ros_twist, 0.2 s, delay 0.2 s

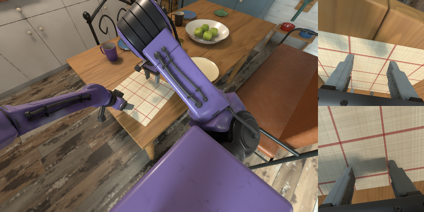R 519 -397 788, 0 0 -100, 99 17 0, 60. L 480 -182 793, 9 -49 -87, 99 17 0, 60. Camera 100 -48 1334, 39 -38 -84, -69 -72 0

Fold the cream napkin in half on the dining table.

right_twist: {linear: {x: 0.003, y: 0.001, z: -0.028}, angular: {x: 0.00, y: 0.00, z: 0.00}}
right_gripper: {position: 0.060}
left_twist: {linear: {x: 0.002, y: -0.003, z: -0.027}, angular: {x: 0.00, y: 0.00, z: 0.00}}
left_gripper: {position: 0.060}
